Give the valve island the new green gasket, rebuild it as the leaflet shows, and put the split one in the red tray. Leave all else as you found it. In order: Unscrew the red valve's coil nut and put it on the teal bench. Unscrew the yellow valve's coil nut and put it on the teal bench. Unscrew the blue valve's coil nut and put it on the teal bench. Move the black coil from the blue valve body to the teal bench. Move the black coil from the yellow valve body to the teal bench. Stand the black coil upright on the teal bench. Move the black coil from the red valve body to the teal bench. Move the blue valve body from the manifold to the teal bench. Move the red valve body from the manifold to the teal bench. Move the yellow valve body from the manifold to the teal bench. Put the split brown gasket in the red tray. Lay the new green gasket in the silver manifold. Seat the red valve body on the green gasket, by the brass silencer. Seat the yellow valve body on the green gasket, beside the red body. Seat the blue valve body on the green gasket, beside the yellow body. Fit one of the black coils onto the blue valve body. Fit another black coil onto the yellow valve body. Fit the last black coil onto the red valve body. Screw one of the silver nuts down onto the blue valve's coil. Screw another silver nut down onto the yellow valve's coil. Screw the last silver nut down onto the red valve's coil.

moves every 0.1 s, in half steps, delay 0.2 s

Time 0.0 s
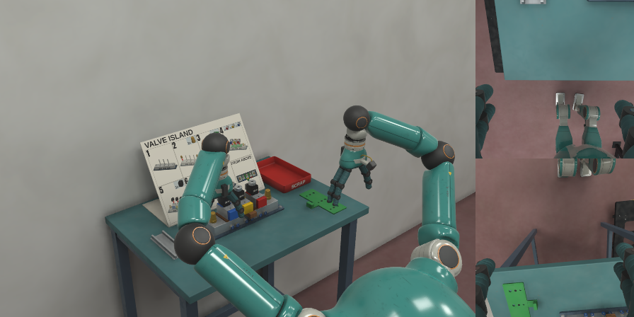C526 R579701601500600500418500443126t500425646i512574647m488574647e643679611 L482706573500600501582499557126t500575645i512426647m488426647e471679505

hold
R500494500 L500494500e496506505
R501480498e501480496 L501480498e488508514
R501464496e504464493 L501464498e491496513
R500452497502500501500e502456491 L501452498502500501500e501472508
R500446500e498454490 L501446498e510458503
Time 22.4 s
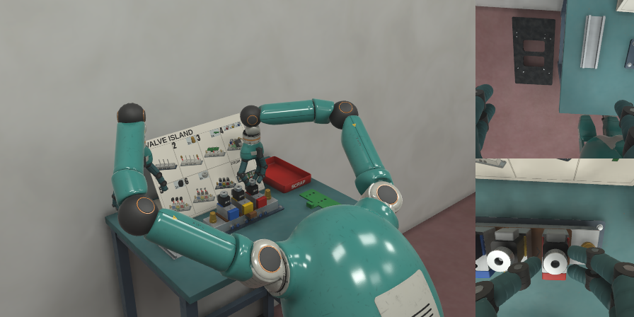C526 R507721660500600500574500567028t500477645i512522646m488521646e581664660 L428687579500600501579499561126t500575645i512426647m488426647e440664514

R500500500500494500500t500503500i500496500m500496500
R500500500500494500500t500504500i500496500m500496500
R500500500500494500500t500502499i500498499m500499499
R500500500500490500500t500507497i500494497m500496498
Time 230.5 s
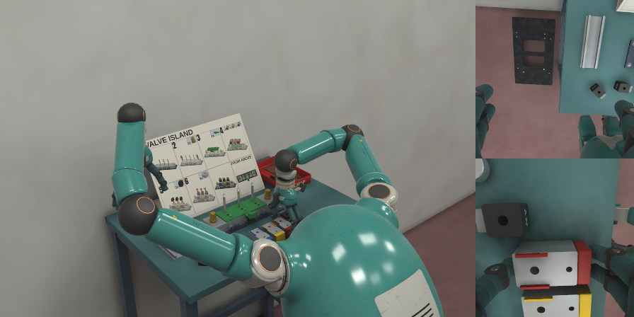C526 R532746627500600500561500421074t500452646i512543647m488543646e590690673 L428687579500600501579499561126t500575645i512426647m488426647e440664514

R504500495t500522498i500479497m500479497
Rt500526497i500479497m500480497
Rt500531495i500477496m500477496
Ri500477496
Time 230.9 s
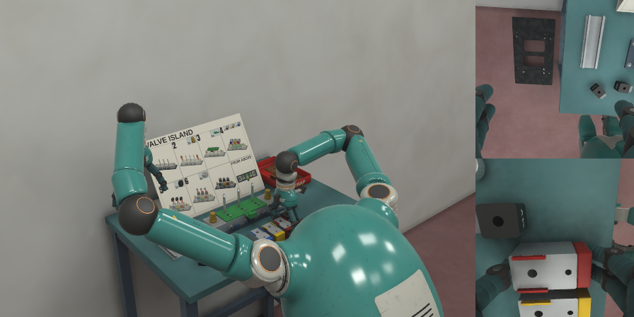C526 R532747626500600500561500421070t500452645i512540646m488540646e590690673 L428687579500600501579499561126t500575645i512426647m488426647e440664514

hold
R501498498
R501488498
R499474502
R493454508
R486436517
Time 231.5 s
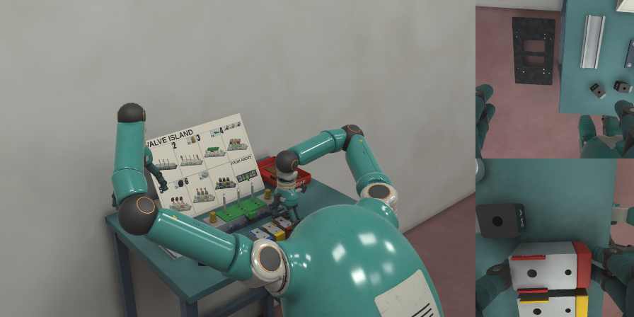C526 R533744626500600500561500421070t500453645i512540646m488540646e591689673 L428687579500600501579499561126t500575645i512426647m488426647e440664514

R473426535e498468490
R461426551e492472491
R453428560e484478491
R448430566e472480489
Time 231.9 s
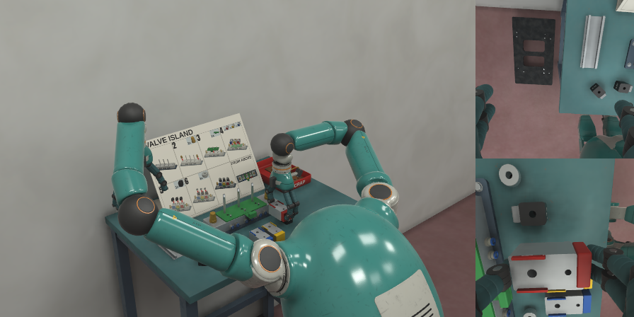C526 R527730633500600500561500421070t500453645i512540646m488540646e590683671 L428686579500600501579499561126t500575645i512426647m488426647e440664514

R448432569e469476487
R448434566e472462481
R453452560e472466481
R461474551e475474483
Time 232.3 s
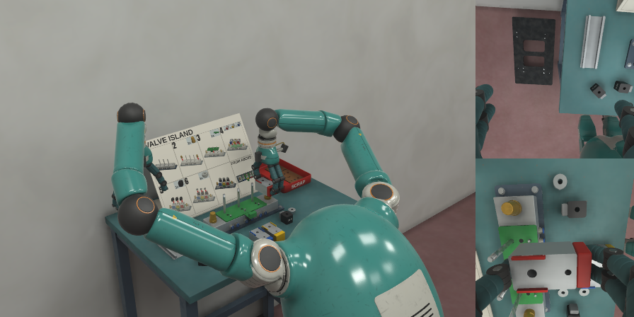C526 R516715648500600499561499421070t500453645i512540646m488540646e584678668 L428687579500600501579499561126t500575645i512426647m488426647e440664514

R474506533e488490492
R487524515e498498499
R496522505
hold
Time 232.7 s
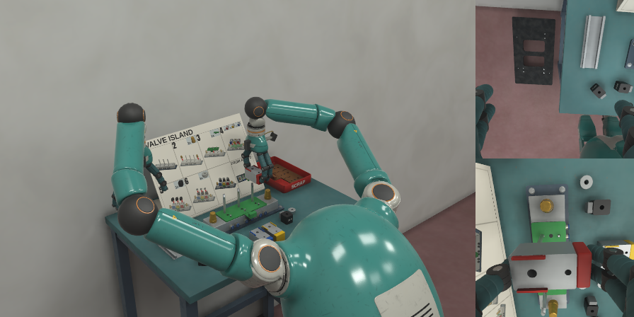C526 R510714656500600499561499421070t500453645i512540646m488540646e581675666 L428687579500600501579499561126t500575645i512426647m488426647e440664514

hold
hold
R502502501
R502504501
R500508500
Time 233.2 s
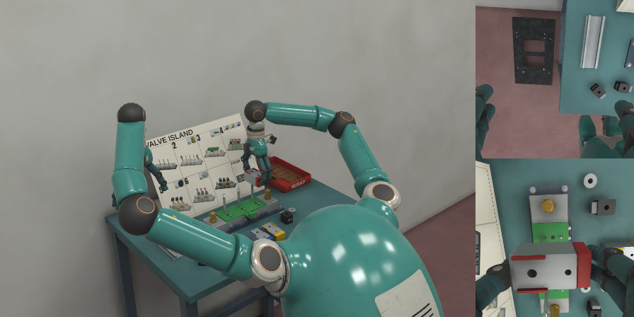C526 R510715656500600500561500421070t500453645i512540646m488540646e581675666 L428687579500600501579499561126t500575645i512426647m488426647e440664514

R500508500
R500508500
R500510500
R501510498
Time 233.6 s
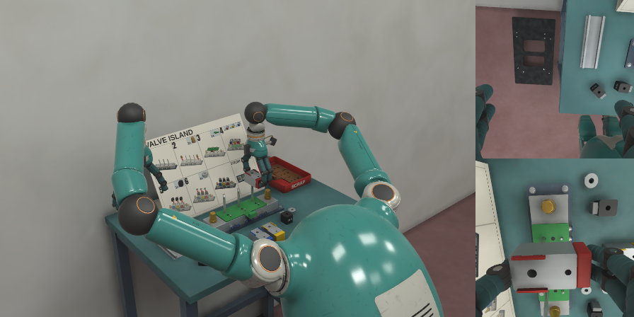C526 R510717656500600500561500421070t500453645i512540646m488540646e582676667 L428687579500600501579499561126t500575645i512426647m488426647e440664514

R500510500
R500508500
R500506500
R500502500
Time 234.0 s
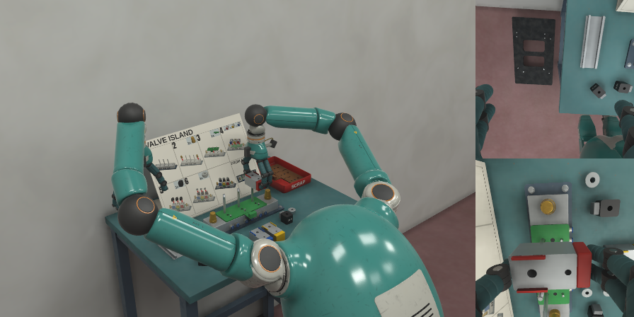C526 R510719656500600500561500421070t500453645i512540646m488540646e582677667 L428687579500600501579499561126t500575645i512426647m488426647e440664514

hold
R500500500
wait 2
R501512498
R501528498
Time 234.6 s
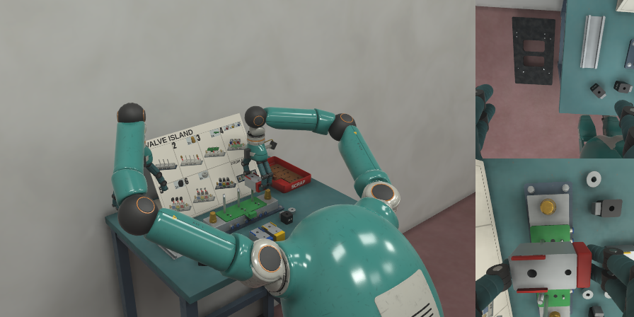C526 R510720656500600500561500421070t500453645i512540646m488540646e582678667 L428687579500600501579499561126t500575645i512426647m488426647e440664514

R501540498
R501546498
R501542498e505516507
R501536498e502510504
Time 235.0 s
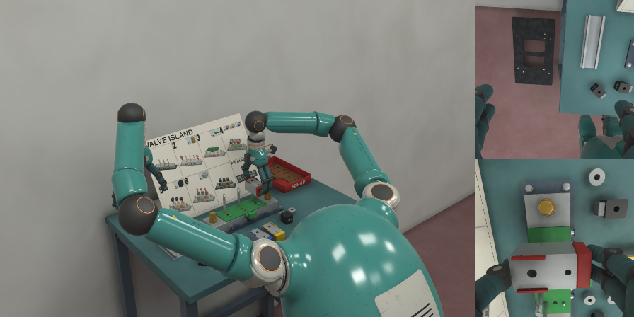C526 R510726656500600500561500421070t500453645i512540646m488540646e582680669 L428687579500600501579499561126t500575645i512426647m488426647e440664514

R501524498e500508503
R501518498e500508503
R501514498e503506503
R501510498e500500500
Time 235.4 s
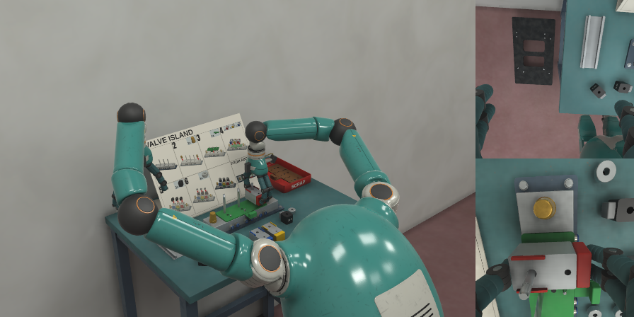C526 R510734656500600500561500421070t500453645i512540646m488539646e583683670 L428687579500600501579499561126t500575645i512426647m488426647e440664514

R501506498e500500500
hold
hold
hold
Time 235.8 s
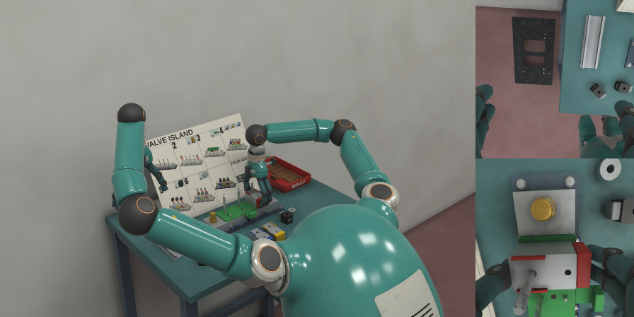C526 R510736656500600500561500421072t500451645i512540647m488540646e583684670 L428687579500600501579499561126t500575645i512426647m488426647e440664514

Rt500515499i500488499m500488499
Rt500499500i500499500m500499500
Rt500499500i500501500m500501500
R500498500t500498500i500503500m500503500
R500484500t500498500i500504500m500504500
R500466500t500493500i500511500m500511500
R500450500t500485500i500518500m500518500
R498440499t500489500i500515500
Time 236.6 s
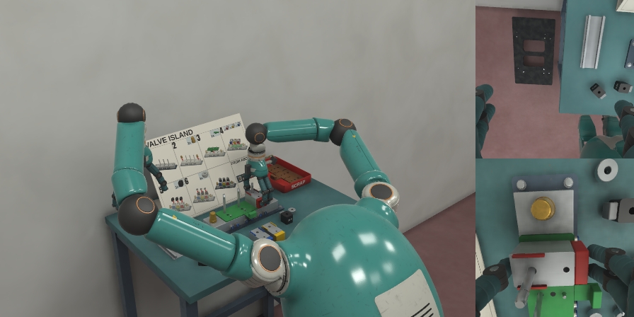C526 R510734656500600500561500421078t500448645i512543647m488543646e583683670 L428687579500600501579499561126t500575645i512426647m488426647e440664514

R501434493t500496500
R505434485t500502500
R512442465t500502500e502466486
R520456443e505466485
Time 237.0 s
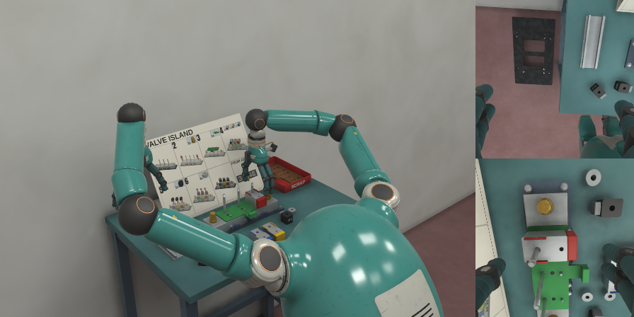C526 R511719654500600500561500421104t500438646i512560647m488559647e582677667 L428687579500600501579499561126t500575645i512426647m488426647e440664514

R526486424e507480492
R529518411e505492497
R531540405e500496497
R531550408
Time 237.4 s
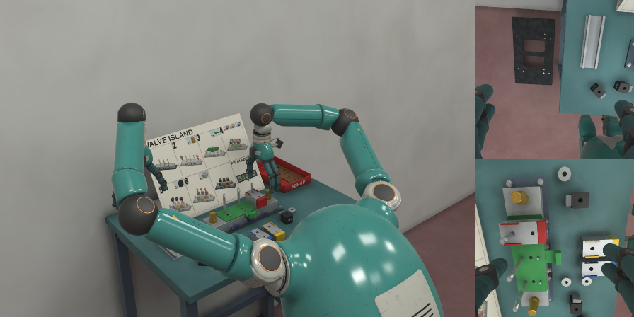C526 R515714641500600500561501421103t500439646i512560647m488560647e583673665 L428686579500600501579499561126t500575645i512426647m488426647e440664514

R527560420
R521568436498500499500
R511560462
R505546485e493512505
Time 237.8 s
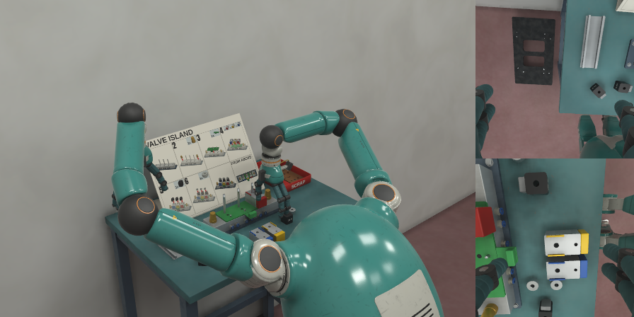C526 R522728621500600501561501421104t500439646i512560647m488560647e581674665 L428687579500600501579499561126t500575645i512426647m488426647e440664514

R501526496
hold
R500500500
hold
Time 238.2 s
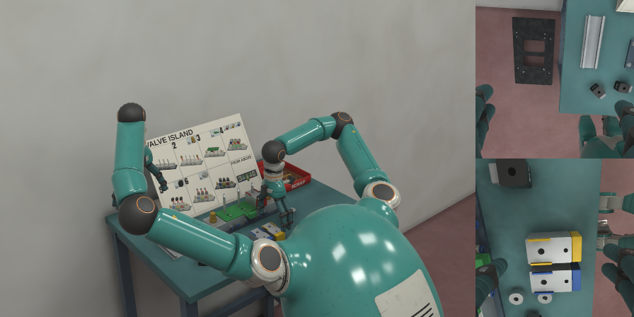C526 R522734619500600500561500421104t500439646i512560647m488560647e579676666 L428687579500600501579499561126t500575645i512426647m488426647e440664514

R502502501t500504500i500496500m500496500
R500512500t500512500i500488500m500488500
R499526502m500488500
R499536502t500508500i500488500m500488500
R500540500t500504500i500488500m500488500
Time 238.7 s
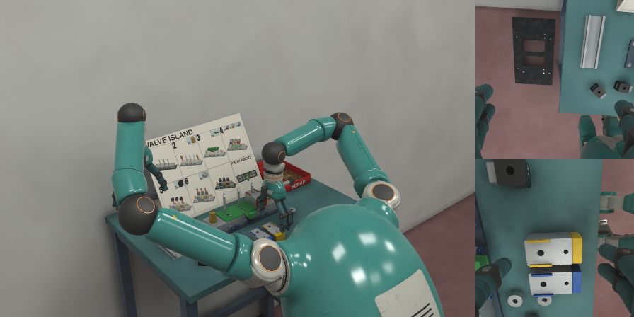C526 R522737619500600500561500421085t500448646i512551647m488550646e579677667 L428687579500600501579499561126t500575645i512426647m488426647e440664514

R500536500t500504500i500495500m500495500
R500528500t500506500i500495500m500495500
R500516500t500501500
Rt500511500i500488499m500487499
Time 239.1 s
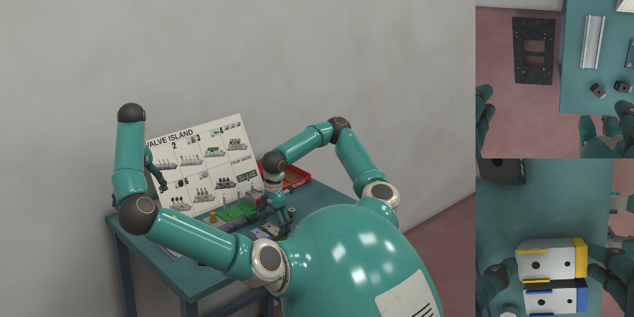C526 R522744619500600500561500421074t500452646i512543647m488543646e578680668 L428687579500600501579499561126t500575645i512426647m488426647e440664514

R501502498t500522497i500480497m500480497
R503500497t500527496i500479496m500478496
R503500497t500530495i500476496m500476496
hold
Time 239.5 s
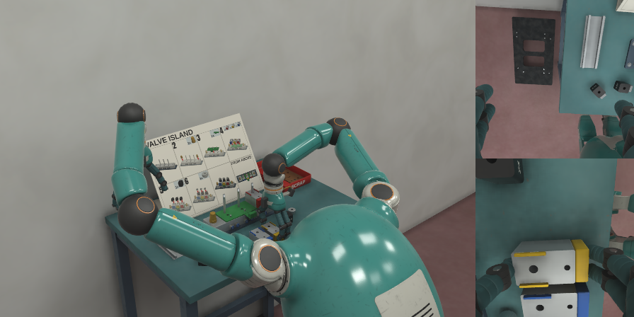C526 R522745619500600500561500421070t500453646i512540646m488540646e578681668 L428687579500600501579499561126t500575645i512426647m488426647e440664514

hold
R500488500t500530495
R499472502
R495450506e509474492
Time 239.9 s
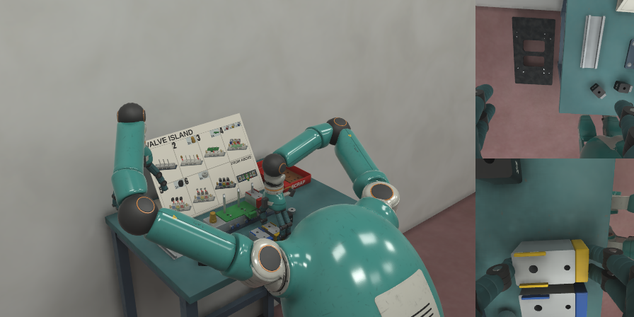C526 R523744619500600500561500421070t500453646i512540647m488540646e578681668 L428687579500600501579499561126t500575645i512426647m488426647e440664514

R490434512e510464488
R479426524
R466424537
R453426552
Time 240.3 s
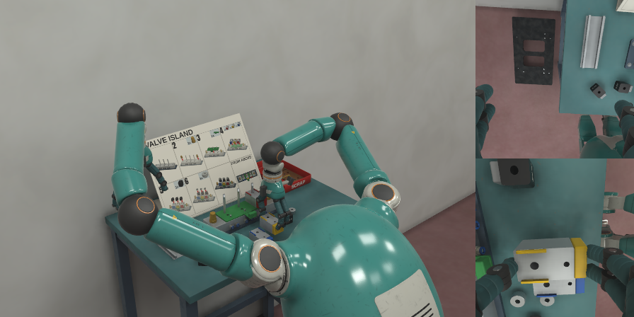C526 R520731621500600500561500421070t500453646i512540647m488540646e580675666 L428686579500600501579499561126t500575645i512426647m488426647e440664514

R442432564
R438434568e473482482
R438436568
R444452565502502501500
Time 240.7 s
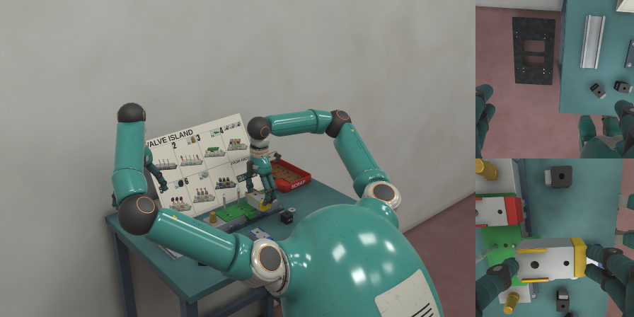C526 R510718633500600499561499421070t500453646i512540647m488540646e577673664 L428687579500600501579499561126t500575645i512426647m488426647e440664514

R452474556
R469506536
R486528517
R496524505
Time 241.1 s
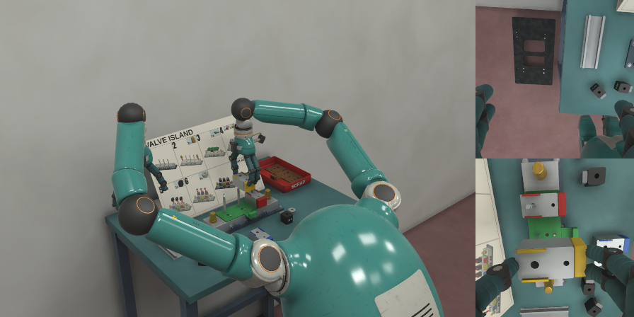C526 R499709646500600499560499420070t500453646i512540647m488540646e570671660 L428687579500600501579499561126t500575645i512426647m488426647e440664514

hold
hold
hold
hold
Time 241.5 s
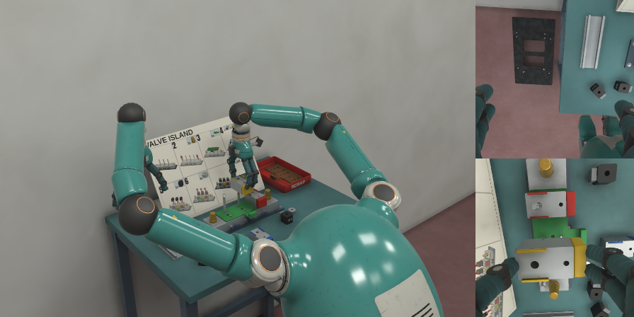C526 R498713647500600500560500420070t500453646i512540647m488540646e569674661 L428687579500600501579499561126t500575645i512426647m488426647e440664514

hold
R500502497
R500506497
R500510500e503498500
R502510501
R500508500
R500506500
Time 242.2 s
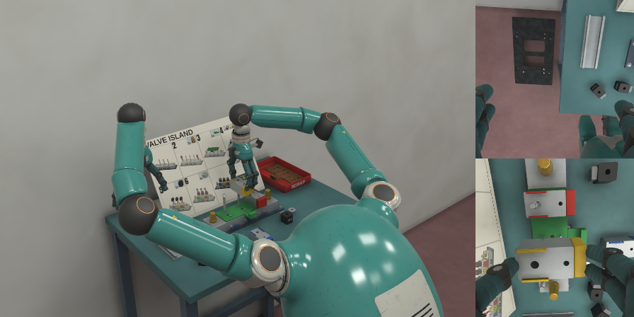C526 R498715647500600500560500420070t500453646i512540647m488540646e569674661 L428687579500600501579499561126t500575645i512426647m488426647e440664514

R500504500
hold
hold
hold
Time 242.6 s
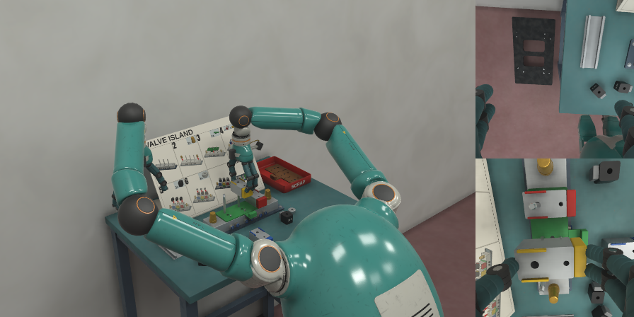C526 R498716647500600500560500420070t500453646i512540647m488540646e569674662 L428687579500600501579499561126t500575645i512426647m488426647e440664514

R501512498
R501528498
R501540498
R501546498
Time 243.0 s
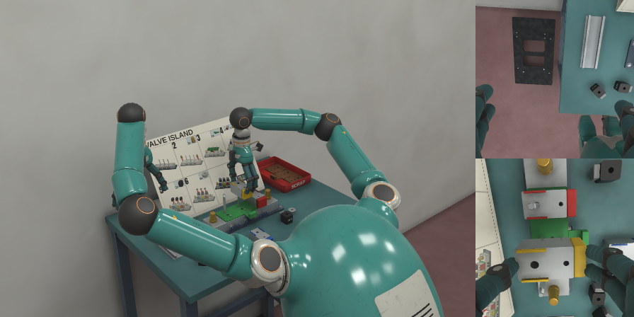C526 R498718646500600500560500420070t500453646i512539647m488539646e569675662 L428687579500600501579499561126t500575645i512426647m488426647e440664514

R501544498
R501536498
R501524498e502508504
R500518497e502502501
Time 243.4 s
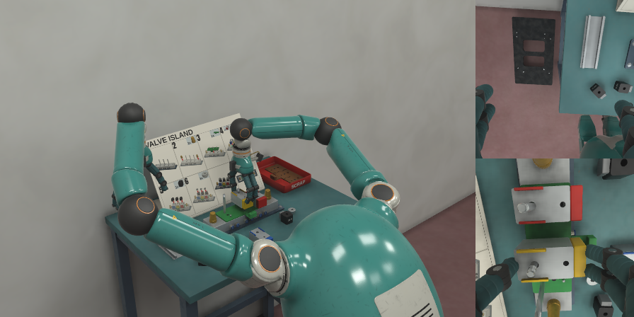C526 R498728647500600500560500420070t500453646i512539647m488539646e570680665 L428687579500600501579499561126t500575645i512426647m488426647e440664514

R500514497
R501510498
R501506498
hold
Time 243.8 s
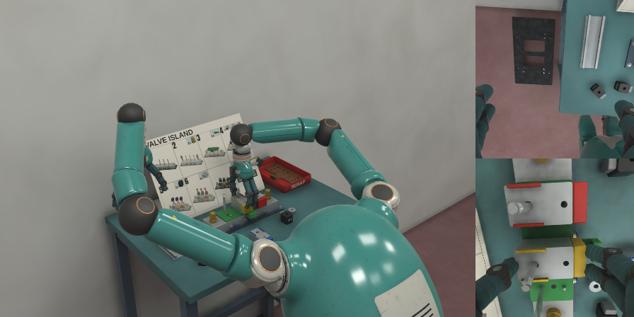C526 R498732647500600500560500420070t500453646i512539647m488539646e570681665 L428687579500600501579499561126t500575645i512426647m488426647e440664514

hold
R500498500
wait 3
R501500498t500518498i500486498m500486498
R500502497t500503500i500498500m500497500
Rt500499500i500501500m500501500
R501498498t500498500i500503500m500503500
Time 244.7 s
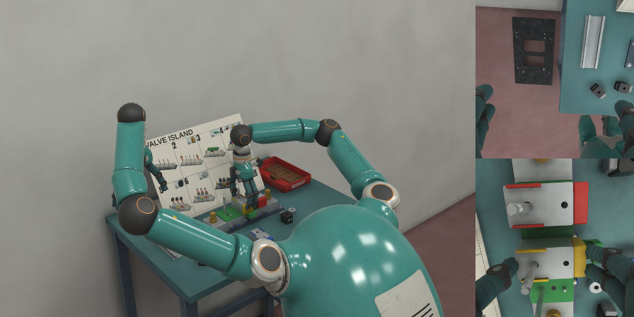C526 R498732647500600500560500420071t500452645i512539647m488539646e570681665 L428687579500600501579499561126t500575645i512426647m488426647e440664514

R500486500t500498500i500504500m500504500
R500470500t500495500i500509500m500509500
R501452498t500487500i500517500m500517500
R501442496t500489500i500516500m500516500
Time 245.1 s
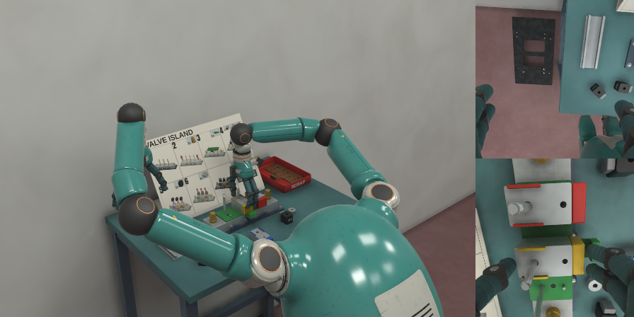C526 R498730646500600500560500420077t500449645i512543647m488543647e570681665 L428687579500600501579499561126t500575645i512426647m488426647e440664514

R503438490t500495500
R508440478e500466484
R518456458e506468487
R526478436e508476491
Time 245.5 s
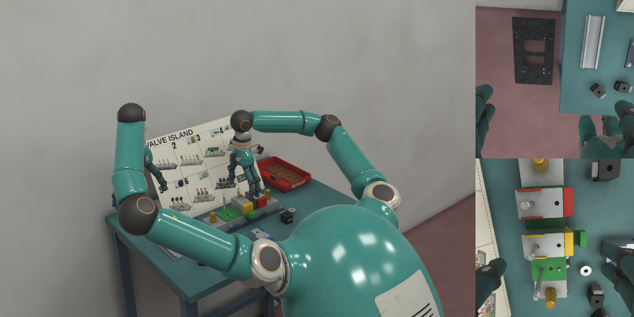C526 R499716644500600500560500420104t500439646i512560647m488560647e570674662 L428687579500600501579499561126t500575645i512426647m488426647e440664514

R532510422e505490497
R535534417e504498501
R535550417e499504502
R532554420e493504499
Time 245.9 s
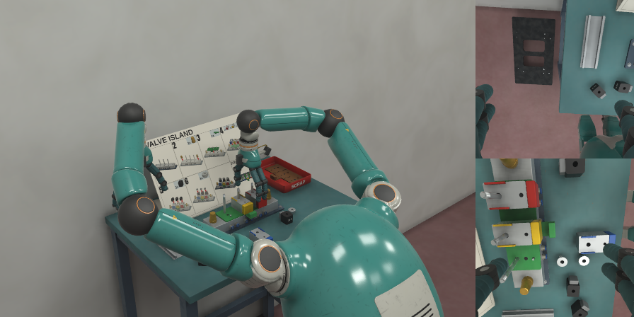C526 R505715630500600501560501420104t500439646i512560647m488560647e571671661 L428687579500600501579499561126t500575645i512426647m488426647e440664514

R528562434498498499500
R522566450
R512558471
R505542488
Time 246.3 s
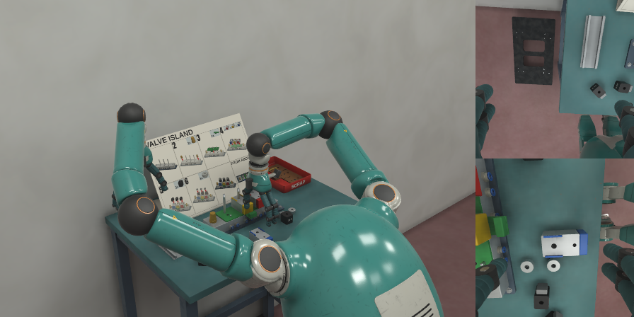C526 R511728614500600501561501421104t500439646i512560647m488560647e569672661 L428687579500600501579499561126t500575645i512426647m488426647e440664514

R501522496
R500508500
hold
hold
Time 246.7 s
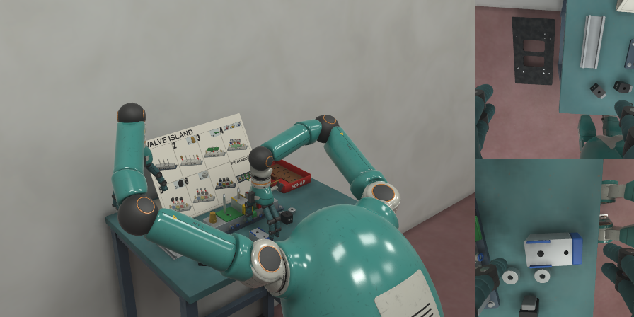C526 R512736611500600500561500421104t500439646i512560647m488560647e567676662 L428687579500600501579499561126t500575645i512426647m488426647e440664514

R500512500t500506500i500496500m500496500
R500528500t500514500i500489500m500488500
R500538500i500488500m500488500e495514503
R499540502i500489500m500488500e495514503
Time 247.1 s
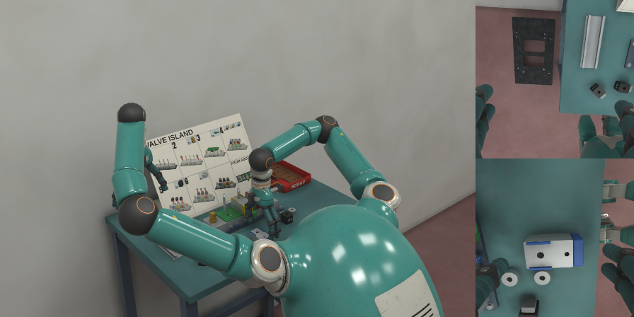C526 R512738611500600500561500421099t500442646i512558647m488558647e567677662 L428687579500600501579499561126t500575645i512426647m488426647e440664514

R498536499i500488500m500488500e495512503
R500528500t500503500i500495500m500495500
R500514500t500505500i500495500m500501500
Rt500501500m500496500
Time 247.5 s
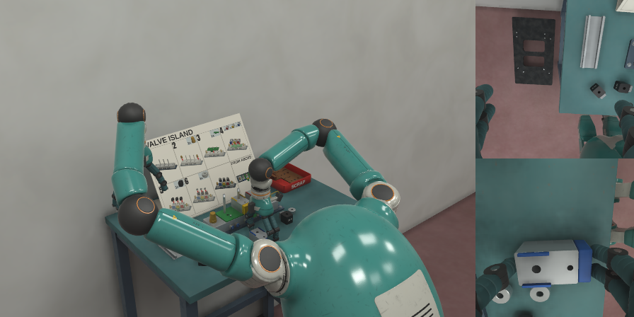C526 R512746611500600500561500421074t500452646i512544647m488543647e566680663 L428686579500600501579499561126t500575645i512426647m488426647e440664514

R501502498t500511500i500488499m500487499
R504502495t500522497i500480497m500479497
Rt500526496i500479497m500479497
Rt500530494i500477496m500477496
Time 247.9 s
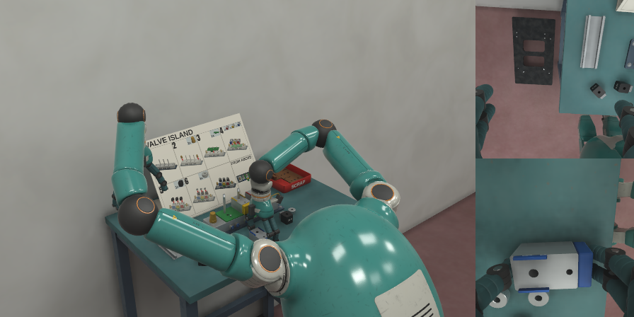C526 R512747611500600500561500421071t500453646i512541647m488541647e565681663 L428687579500600501579499561126t500575645i512426647m488426647e440664514

hold
Ri500476496
R500498500t500529495
R500488500
R499474502
R492452506
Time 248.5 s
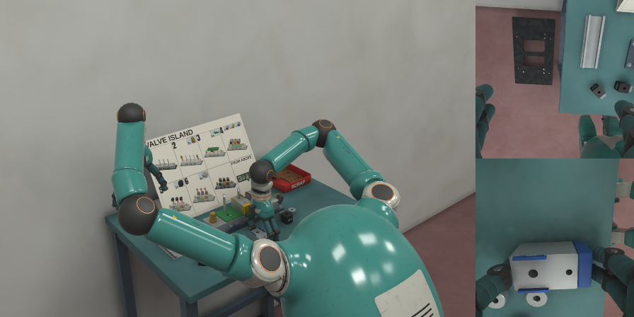C526 R513747611500600500561500421070t500454645i512541646m488540646e565681663 L428687579500600501579499561126t500575645i512426647m488426647e440664514

R484436515
R470428532
R455426546e499478489
R445428555e490478484
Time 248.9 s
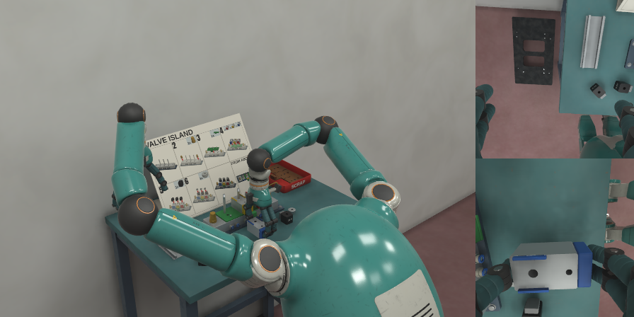C526 R509734615500600500561500421070t500454645i512541646m488540646e567676662 L428687579500600501579499561126t500575645i512426647m488426647e440664514

R439430558e482482482
R438430560e474484478
R441434560e470484474
R445454555e467490474
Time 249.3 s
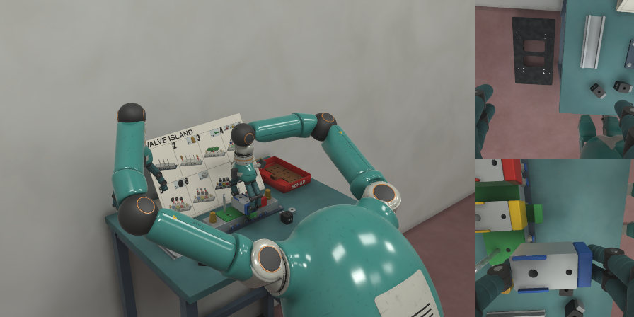C526 R498720626500600500561499421070t500454645i512541646m488540646e565673659 L428686579500600501579499561126t500575645i512426647m488426647e440664514

R452476546502502501500e470498480
R470504529e481508492
R485526514e495514503
R496524505
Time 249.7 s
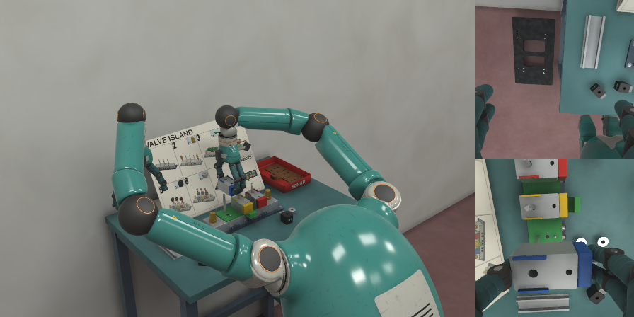C526 R487712637500600500560499420070t500454645i512541646m488540646e558671654 L428687579500600501579499561126t500575645i512426647m488426647e440664514

hold
hold
hold
R500500500
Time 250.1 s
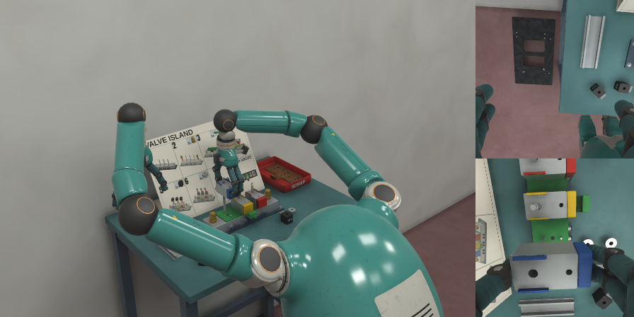C526 R486715638500600500560500420070t500454645i512541646m488540646e557673654 L428687579500600501579499561126t500575645i512426647m488426647e440664514

R500504500500498500500
R500508500
R500508500
R500508500
R500510500
